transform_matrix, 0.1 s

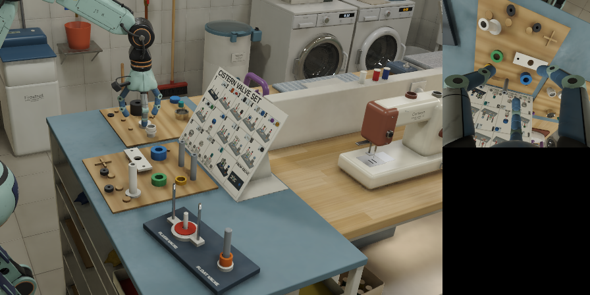R 457 -116 212, 0 0 -100, 17 99 0, 79, tips 0 -47 146, 41 24 146, -41 24 146. Base. Camera 0 -1487 902, 41 77 -48, 90 -44 6
matrix: -0.986 0.165 0.001 0.457 0.165 0.986 -0.002 -0.116 -0.001 -0.001 -1.000 0.212; gripper: 0.079; thumb: 0.000 -0.047 0.146; index: 0.041 0.024 0.146; middle: -0.041 0.024 0.146
base: 0.000 0.000 0.000

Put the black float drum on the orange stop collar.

matrix: -0.988 0.156 0.001 0.463 0.156 0.988 -0.002 -0.086 -0.001 -0.001 -1.000 0.209; gripper: 0.080; thumb: 0.000 -0.048 0.146; middle: -0.042 0.024 0.146
